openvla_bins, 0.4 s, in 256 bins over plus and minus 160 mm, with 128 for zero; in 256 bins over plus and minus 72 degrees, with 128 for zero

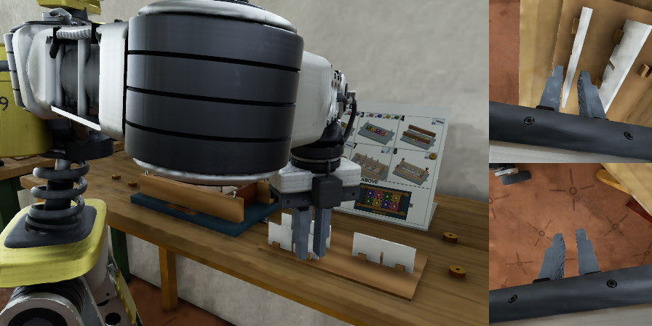R 92 117 517, 0 96 28, 96 -8 27, 16. L 111 140 730, 0 96 29, 56 -24 79, 20. Base. Camera 1233, 0 -96 -29

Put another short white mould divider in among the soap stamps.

128 128 128 128 128 128 37 128 128 128 128 128 128 0 128 128 128
